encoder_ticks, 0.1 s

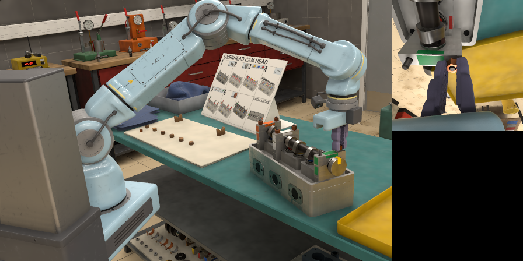R joints 45 52 -45 77 15 79 7, 275 -569 166, -1 0 -100, 84 -55 -1, 12. Torso joints 502. Base. Camera -688 -627 535, 87 39 -32, 38 -92 -9
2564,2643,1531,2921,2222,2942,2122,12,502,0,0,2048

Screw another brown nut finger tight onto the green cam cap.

2551,2659,1490,2915,2248,2967,2246,0,502,0,0,2048
